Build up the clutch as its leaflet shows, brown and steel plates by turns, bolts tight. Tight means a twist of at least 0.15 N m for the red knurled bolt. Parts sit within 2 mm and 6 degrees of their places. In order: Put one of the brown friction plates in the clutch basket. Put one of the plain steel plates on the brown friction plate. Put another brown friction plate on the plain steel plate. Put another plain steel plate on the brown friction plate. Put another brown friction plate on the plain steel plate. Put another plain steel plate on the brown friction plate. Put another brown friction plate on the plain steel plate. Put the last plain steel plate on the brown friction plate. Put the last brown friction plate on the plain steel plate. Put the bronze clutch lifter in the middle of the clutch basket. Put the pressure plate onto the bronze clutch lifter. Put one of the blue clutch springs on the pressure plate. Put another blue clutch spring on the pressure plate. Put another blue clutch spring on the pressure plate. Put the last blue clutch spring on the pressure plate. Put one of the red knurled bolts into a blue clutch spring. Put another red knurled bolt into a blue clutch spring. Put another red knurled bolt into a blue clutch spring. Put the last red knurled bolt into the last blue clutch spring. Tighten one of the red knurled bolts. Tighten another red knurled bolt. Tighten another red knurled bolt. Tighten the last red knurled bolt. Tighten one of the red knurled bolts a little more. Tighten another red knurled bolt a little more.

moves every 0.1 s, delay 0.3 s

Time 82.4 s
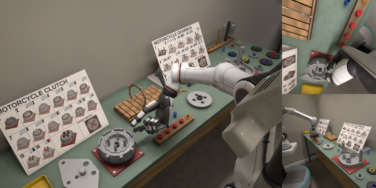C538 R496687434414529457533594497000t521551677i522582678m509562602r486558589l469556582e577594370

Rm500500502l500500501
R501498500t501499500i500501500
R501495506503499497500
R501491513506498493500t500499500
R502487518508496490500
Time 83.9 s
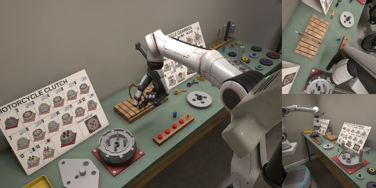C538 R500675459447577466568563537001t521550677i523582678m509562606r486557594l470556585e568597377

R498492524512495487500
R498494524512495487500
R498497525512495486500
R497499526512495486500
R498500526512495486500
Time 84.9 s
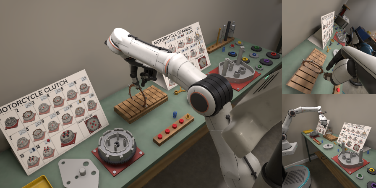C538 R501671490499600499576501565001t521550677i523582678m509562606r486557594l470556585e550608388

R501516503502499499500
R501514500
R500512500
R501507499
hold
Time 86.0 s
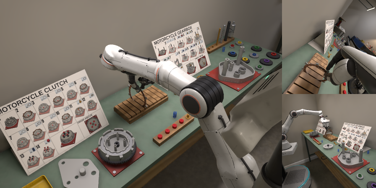C538 R501681495507599507574490567001t521550677i523582678m509562606r486557594l470556585e546610389

Rt500504499i501495499
Rt501515494i503484493m500500497r500500497l501500498
Rt503526489i505473488m500499495r500500496l501500496
R501494500500502501500t504532486i506469485r500500496
R501485500500507502500m500500495r500500496l501501496
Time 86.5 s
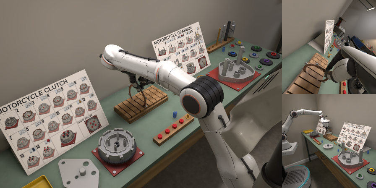C538 R501681495507599507574490567000t521557677i523576679m509562605r486557593l470556584e546610389

R502475499498511503500i506469485m501500495r500500496l501501496
R505468496496513504500m501500496r500501496
R509466487494511507500t504530487m500500496r500501496l500501497
R513471475490506511500m500500496r500501496l500501497
R516476467487502513500m500500496r499501496l500501497
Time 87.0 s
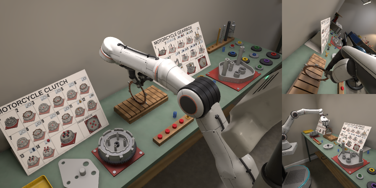C538 R501672494504600504583495555000t521558676i524575678m509562597r486558586l470557578e545614393

R517482465486500514500m500501496l500501497
R516488466486500514500r499502498
R516492467486500513500m500502498r500502498
R514497469486500513500
R511501471486500514500
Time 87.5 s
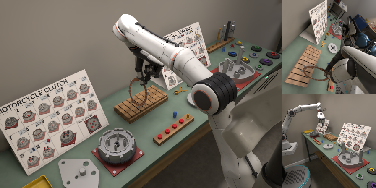C538 R506661478483597485584522549000t521558676i524575678m509563591r486559581l469559573e554606387

R506505472486501514500
R502509473486501514500
R498514475486500513500
R495519477486500513500
R493523477486500514500
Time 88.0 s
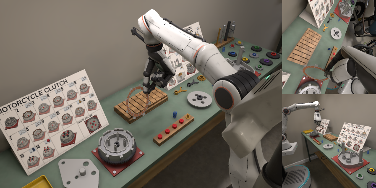C538 R509662459456581461573557537000t521558676i524575678m509564590r486560580l469559572e568598379

R491525477487500514500
R490526478487500514500
R490526479487501514500
R489526478487501514500
R488526476487501513500
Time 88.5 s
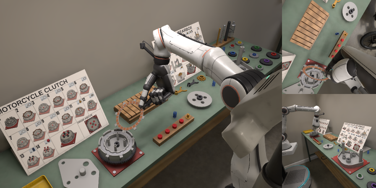C538 R503673446439555444555581520000t521558676i524575678m509564590r486560580l469559572e571597379

R487525476488501513500
R489523478490501512500
R492519483492501509500
R495512489494500506500
R498506494497500503500t506530487m500500499r499501499l500501500
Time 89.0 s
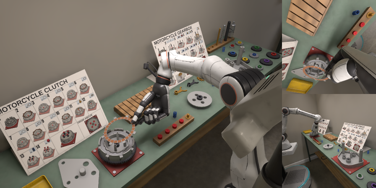C538 R495683435428527436535594501000t521558676i524575678m509564590r486560580l469559572e571598382

hold
hold
hold
R501505499504499500500
R501511499507499500500
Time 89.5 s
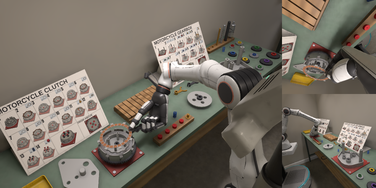C538 R493687431426516434527596493000t521558676i524575678m509564589r485561579l469560572e570600385

R501514499506499499500
R502515500504499499500
R502510500502500500500
R501504499
R501500499
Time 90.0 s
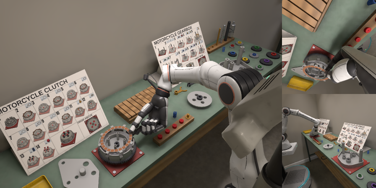C538 R493694431428522434528596502000t521558676i524575678m509564589r485561579l469560572e570599384

hold
hold
R501500499t503516494i503484494
Rt499500500i500499500
R501500499t500499500i500501500
R500500499t500499500i499502500
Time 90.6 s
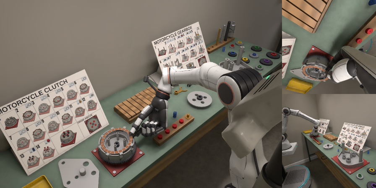C538 R493695431428522435528596502000t522558676i524575678m509564589r485561579l469560572e570599384

R500499499t501499499i500502499
R502498500t500499500i499503500
R510497502t500498499i499505500
R517494505t500498500
R515486504t500499500
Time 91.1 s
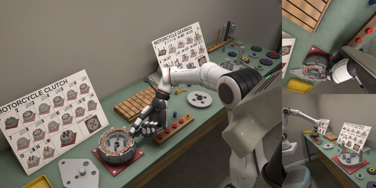C538 R493695430428522435528596502000t521555677i524576678m509564589r485561579l469560572e570599384

R508480502m500499502r500499501l500499501
R504485501t500499500m500500503r500499502l500500504
R502492500m500498510r500497509l501497507
Rm500499506r500497507l502497508
Rm499499509r501496506
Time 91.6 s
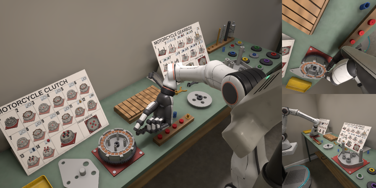C538 R499690432427522435528596502000t521553676i523581678m509564589r485560580l468560572e573598382

Rm499500508r501498504l500500502
Rr500500503l500500503
R501499500501499500500t500496500i499504500r500501502
R506496504504497500500t500492500i499508500m500500501r500501502
R512492509507494500500r500501502l501499501
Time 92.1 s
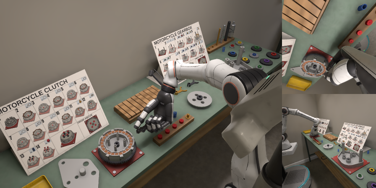C538 R499688432428522435528596502000t521552676i523582678m509562604r486555590l469556582e573598382

R519488513509491501500
R523485515512488501500
R525483516513487500500
R524482517513487500500
R523483519514487501500
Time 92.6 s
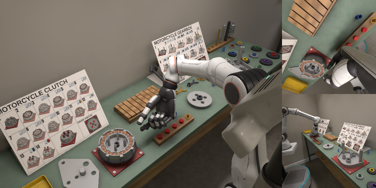C538 R505685437435530430526595516010t521544676i522589678m509562606r486557593l470555585e574597381

R523483519514487501500
R525482517513487501500
R526482516513487501500
R526484518514487500500
R526485519514487500500
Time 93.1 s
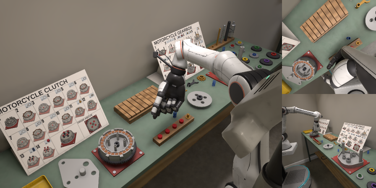C538 R519677447453548426518587546010t521544676i522589678m509562606r486557593l470555585e577596379

R526483519513487501500
R525482517513487501500
R525484516514487501500
R524487515514487500500
R522491514514488500500
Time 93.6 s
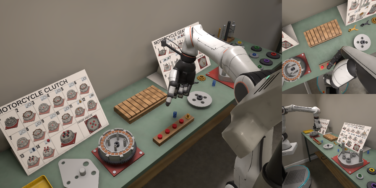C538 R533670456468564430504574567010t521544676i522589678m509562606r486557593l470555585e579595377

R520495513514487501500
R519502511514487501500
R517508510514488500500
R514513508514488500500
R512519506514487501500
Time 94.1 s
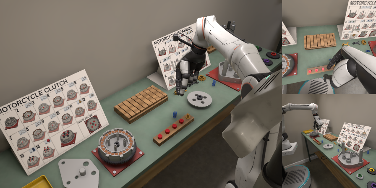C538 R547665466485582445483553583010t521544676i522589678m509562606r486557593l470555585e582594371

R509525504514487501500
R508529502514488501500
R508532500514488501500
R508534500515488501500
R508534500515488501500
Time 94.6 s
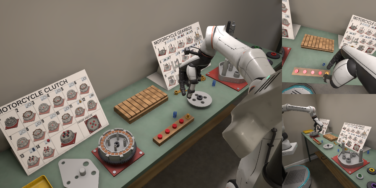C538 R554676472496593465461531587010t521544676i522589678m509562606r486557593l470555585e584592365

R508534500514488501500
R507534501513488501500
R507534501512489501500
R505531500508493501500
R503526499504498501500
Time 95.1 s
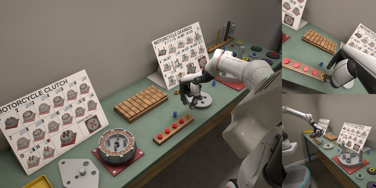C538 R558692474500599487442511581011t521544676i522589678m509562606r486557593l470555585e585592361

R501518499502500501500
R500511499
hold
R500500499
hold
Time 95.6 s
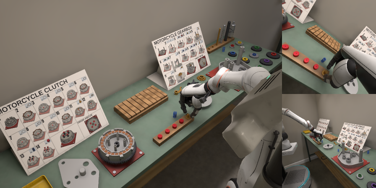C538 R561708475500600499433500574011t521544676i522589678m509562606r486557593l470555585e585592364

hold
hold
hold
R500500500
R499500500
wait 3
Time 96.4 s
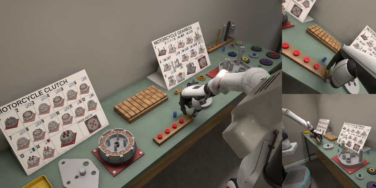C538 R560709475500600500433500574011t521544676i522589678m509562606r486557593l470555585e585592365

Rt500504500i500497500
hold
Rt500504500i500497500
Rt500503500i500496500
Rt500503500
Rt500503500i500496500
Rt500498500i500496500
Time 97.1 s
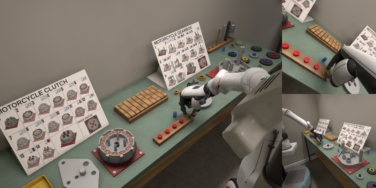C538 R560709475500600500433500574005t521548676i522586678m509562605r486557593l470555585e585592365

Ri500496500
Ri501496500
Ri500495500
R500493499t500503499i500498499
R499481499t501509498i501493497m500500497r500501498l500500498
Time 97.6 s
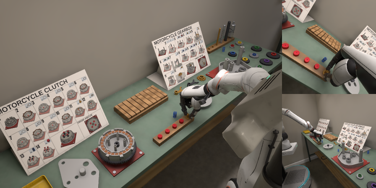C538 R560709475500600500433500574002t521547676i523580678m509562605r486557593l470555585e585592365

R490475493t501514496i502489495m500499495r500500496l501500496
R473477482t501514496i502487495r500500496
R460481474m500500495r500500496l501501496
R456483472m500500495r500500496l501501496
R455484472499499500500m500500496r500501496
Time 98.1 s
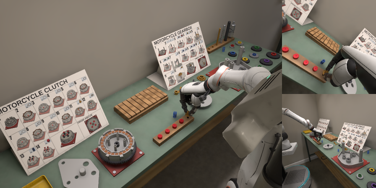C538 R557701473499600500433500575000t521550676i523578677m509562602r486557590l470555582e585591357

R456484474m500500496r499501496l500501497
R456484474498500501500m500500496r499501496l500501497
R457484473m500500496r499501496l500501497
R456486473m500500496l500501497
R456490473
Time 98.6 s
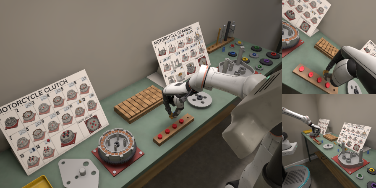C538 R533692459501600499433501574000t521550676i523577677m509562595r486558584l470557576e587591344

R456493473m500501497r500502499l500501498
R457496472
R456499471498500501500
R455502470m500501500r499502499
R455503471
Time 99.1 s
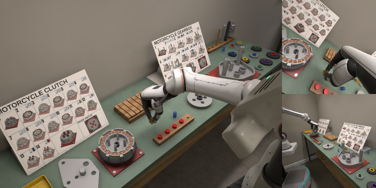C538 R508687444501600499433501574000t521550676i523577677m509563590r486559580l469559572e590591342

R455502473
R459503476
R467504479
R479507485
R491508494
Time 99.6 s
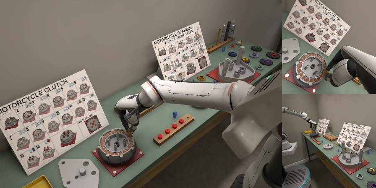C538 R486688430501600497433503575000t521550676i523577677m509564589r485561579l469559572e587591347

R499507499
R502503500499500501500
hold
hold
R501499501
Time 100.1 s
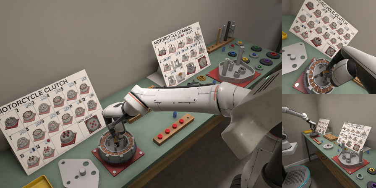C538 R475692424500600497433502574000t521550676i523577677m509564589r485561579l469559572e583591351

hold
hold
hold
hold
R502499500
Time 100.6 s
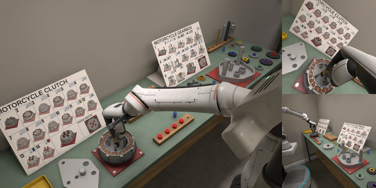C538 R475692424500600497433503574000t521550676i523577677m509564589r485561579l469559572e583591351

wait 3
R500500501499500500500
R499501502498499500500
R499506502498500500500
R500510502
R501510501499500500500
R502507500t502513496i502488496
R502503499
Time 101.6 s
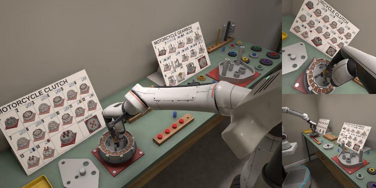C538 R475693425500600495433504574000t521550676i523577677m509564589r485561579l469559572e581591352

R501500499
hold
hold
Rt501506499i501493498
Rt500499500i500499500
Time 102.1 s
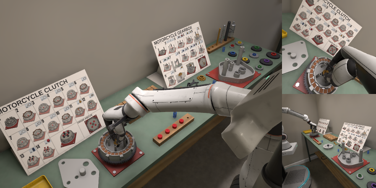C538 R475697425500600494433505574000t521550676i523578678m509564589r485561579l469559572e580591353

Ri500501500
Rt500499500i500501500
Rt500499500i500502500
Rt500498500i499503500
Rt501494500i499509500m500498504r500497504l501498505
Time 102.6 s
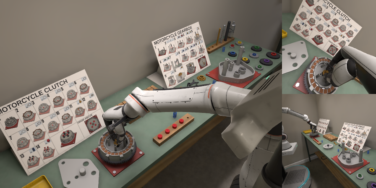C538 R475697425500600494433505574003t521548676i523579678m509564589r485561579l469559572e580591353

Rm500499505r501496505l500498504
Rt500498500m500499510r500498508l501498508
Rm500500507r500499505l501499504
R501497500m500500504r500500503
R501493500m500500503r500500503l500500502
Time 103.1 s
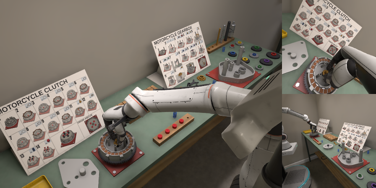C538 R475697425500600494433505574012t522542676i522588678m509563594r486558584l469557576e580591353

R501486500m499500503r500500503
R502478499m499500503r500500503l500500502
R502474500m500500503r500500503l501500502
R501477501r500500503l501500502
R500485501m500500502l501500502
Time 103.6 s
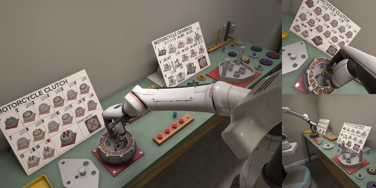C538 R475694425500600494433505574011t521543676i522589678m509562602r486557590l469556581e581591352

R500493501l500499502
hold
hold
Rl501500500
hold
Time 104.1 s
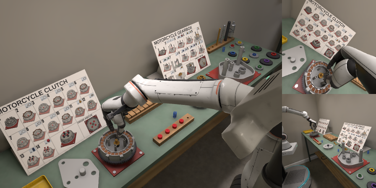C538 R475684425500600494433505574011t521543676i522589678m509562605r486557594l469555585e583591351

hold
Rt500499501i499503501
Rt499487503i498517503
Rt499466504i498536503
Rt501456501i499543499
Rt501459496i501539494
Rt501475495
hold
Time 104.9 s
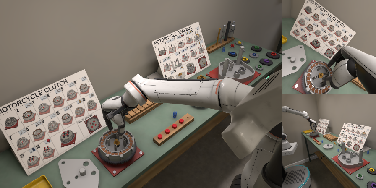C538 R475684425500600494433505574051t520518681i520619682m509562605r486557594l470555585e583591351

hold
hold
R510498507500499500500t500506501i500495502
R520497516501498500500t500511501i500489502
R531496524501497500500t500513501
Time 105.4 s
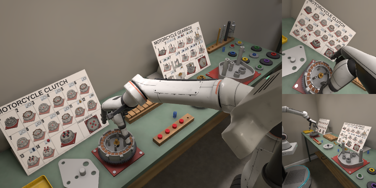C538 R475684425500600494433505574099t521485675i521649676m509562605r486557594l470555585e583591351

R538496529500497500500t500512500i500490500
R541498532500497500500t500511500i500489500
R542502533501496500500t500511500i500489500
R544506534501496500500t500512500i500489500
R545509534501496500500t500511500i500489500
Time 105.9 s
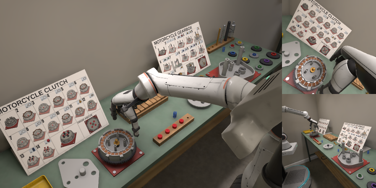C538 R489683436501600494429504571075t522502677i521633678m509562605r486557594l470555585e586591348

R543511533501496499500t500509499i500489499
R540512532501496499500t500508495i500489491
R539512532501496499500t500509488i501488483
R541511532501496500500t501509483i502489481
R541509532501497500500t500503491i501497491
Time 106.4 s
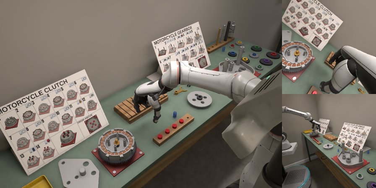C538 R512687454500600495424503565048t522519676i521614677m509562605r486557594l470555585e584591352

R541509534502497499500t501504491i501497496
R541511536501496499500t501506494i500497499
R540513537501496499500
R540512535501496500500i500498499
R540511533501496500500
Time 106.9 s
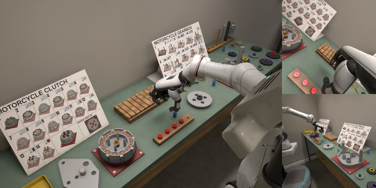C538 R534693472500600497419502559030t523531658i523600657m509562605r486557594l470555585e582592366

R541511533501497500500
R541513533501497499500
R541512532502496499500
R541511530502496500500
R539511530501497500500
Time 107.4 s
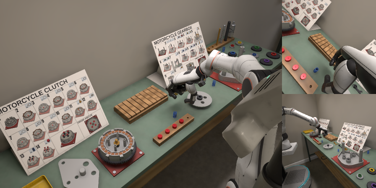C538 R553699490500600497415501553024t524535655i524598656m509562605r486557594l470555585e585597382

R538512531501497500500
R532512527501497500500
R526512520501498499500
R514510510501499499500
R505508502
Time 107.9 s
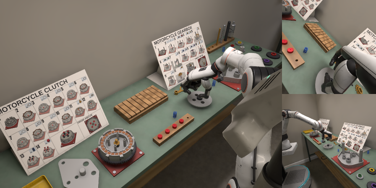C538 R577707509499600499411500546024t524535655i524598656m509562605r486557594l470555585e595610404

hold
hold
hold
hold
hold
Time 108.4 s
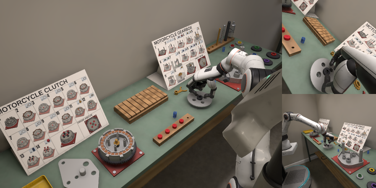C538 R583711513500600499411500545024t524535655i524598656m509562605r486557594l470555585e596613407

R498499498
hold
hold
hold
R501508500
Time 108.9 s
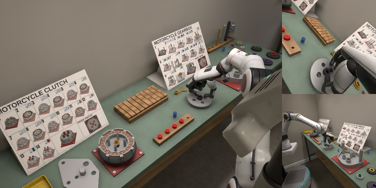C538 R582711513500600500411500545024t524535655i524598656m509562605r486557594l470555585e596613407

R501515500
R501513500
R500504500
R500500499
hold
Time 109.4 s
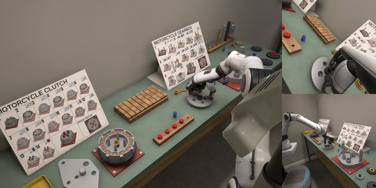C538 R582716513500600499411500545024t524535655i524598656m509562605r486557594l470555585e597614408

hold
Rt501505500i501496501
hold
Ri500496501
Rt500498500i500495500
Ri500495500
Ri501495500
